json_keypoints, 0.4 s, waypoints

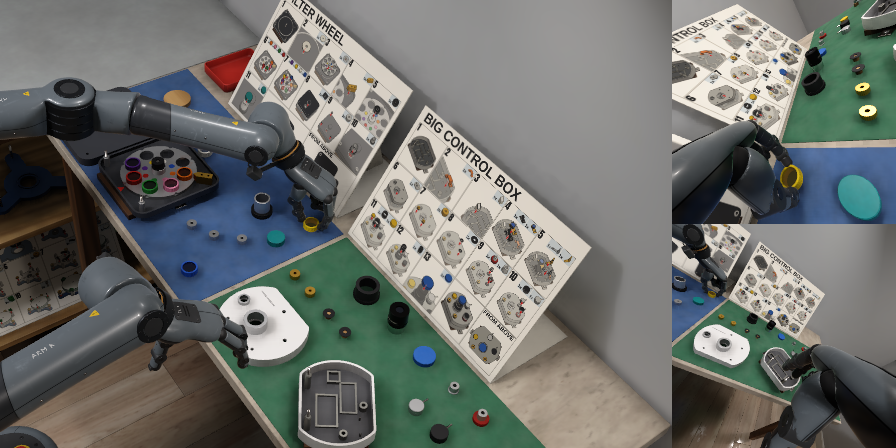R 465 -317 1073, 0 0 -100, 100 0 0, 96, tips 17 -13 122, 29 106 123, 6 107 125, -18 107 121. L 793 69 882, 0 0 -100, -81 58 0, 14, tips 16 -25 123, 25 -67 125, 6 -44 70, -13 -40 62. Base. Camera 291 -1117 2180, 30 64 -71, 93 -35 8
{"right": {"points": [464.9, -317.3, 1193.0, 406.8, -317.3, 1073.1, 522.8, -317.3, 1073.0], "thumb": [16.8, -12.6, 122.0], "index": [29.1, 106.0, 123.5], "middle": [5.6, 106.9, 124.6], "ring": [-18.0, 106.8, 121.1]}, "left": {"points": [793.1, 69.3, 1002.2, 779.0, 79.4, 882.2, 806.7, 59.5, 882.2], "thumb": [16.2, -24.8, 123.4], "index": [25.3, -66.6, 125.0], "middle": [5.6, -44.1, 69.8], "ring": [-13.2, -40.2, 61.7]}, "base": [0.0, 0.0, 0.000]}

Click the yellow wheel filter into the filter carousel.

{"right": {"points": [464.9, -317.2, 1193.1, 406.9, -317.2, 1073.1, 522.9, -317.1, 1073.0]}, "left": {"points": [793.2, 70.6, 1008.8, 784.8, 76.6, 888.9, 801.1, 64.9, 888.8], "thumb": [18.0, -33.1, 121.6], "index": [24.3, -59.1, 123.0], "middle": [5.6, -44.1, 65.9], "ring": [-13.2, -41.2, 57.8]}}
